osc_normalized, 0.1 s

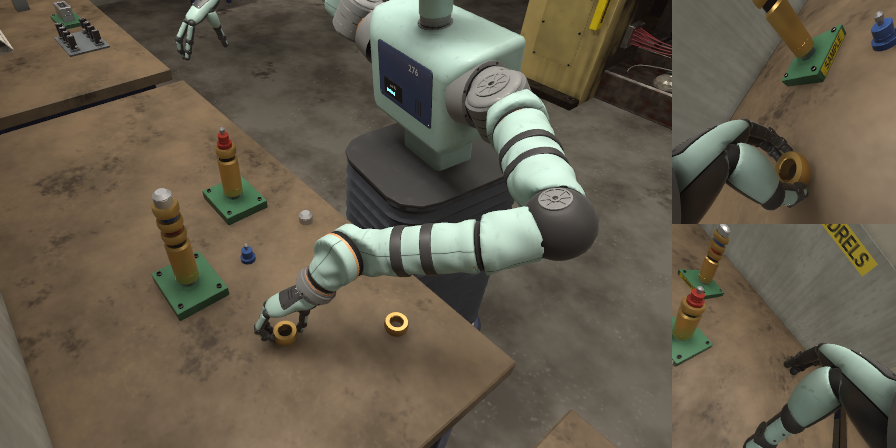R 424 -319 269, -1 0 -100, 98 20 -1, 81, tips 13 -10 103, 18 89 104, 3 89 105. L 531 285 24, 0 0 -100, -96 30 0, 35, tips 13 -17 104, 20 -65 105, 5 -66 105. Base. Camera 692 733 705, -37 -63 -68, -87 50 0

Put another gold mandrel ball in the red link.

[0.001, 0.002, 0.000, 0.000, 0.000, 0.000, -1.00, 0.000, 0.000, 0.000, 0.000, 0.000, 0.000, 0.000, 0.000, 0.000, -0.004, -0.050, 0.120, 0.000, 0.000, 0.000, 0.51, 0.000, 0.000, 0.000, 0.000, 0.000, 0.000, 0.000, 0.000, 0.000, 0.000, 0.000, 0.000]
